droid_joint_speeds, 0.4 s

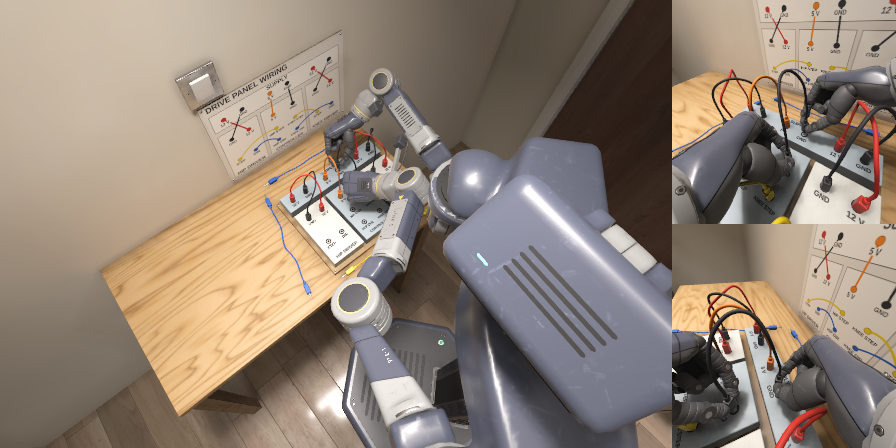R joints 93 46 -48 70 84 -99 -37, 361 -480 76, -5 53 -84, 98 18 5, 0, tips 15 36 123, 16 57 126, 7 44 64, -10 43 57, -21 42 52. L joints -64 70 -73 37 14 -74 130, 299 -429 78, 14 -52 -84, -98 -18 -6, 0, tips 16 -38 124, 16 -58 125, 7 -45 63, -10 -42 57, -22 -42 52. Torso joints 552. Base. Camera 209 147 957, 12 -44 -89, -98 -20 -3

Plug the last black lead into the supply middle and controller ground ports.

[0.00, -0.03, -0.01, -0.03, -0.03, 0.02, -0.05, 1.00, 0.003, 0.012, -0.006, 0.001, -0.013, -0.009, 0.000, 0.003, -0.003, 0.000, 0.000, 0.000, 0.000, 0.000, 0.000, -0.02, -0.04, 0.00, -0.05, -0.02, 0.05, 0.03, 1.00, -0.002, -0.001, 0.000, 0.000, 0.000, 0.000, 0.000, 0.000, 0.000, 0.000, 0.000, 0.000, 0.000, 0.000, 0.000, 0.000, 0.000, 0.000, 0.000]
